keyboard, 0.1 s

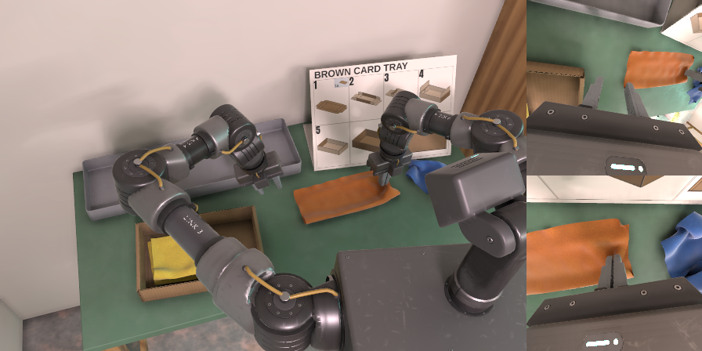R 320 1172 879, 0 100 2, 93 -1 36, 2. L -6 1076 791, 27 95 15, 94 -29 15, 39. Base. Camera 1203, -2 79 61, 100 2 0

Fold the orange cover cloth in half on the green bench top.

R> d2 f3 w1 x1
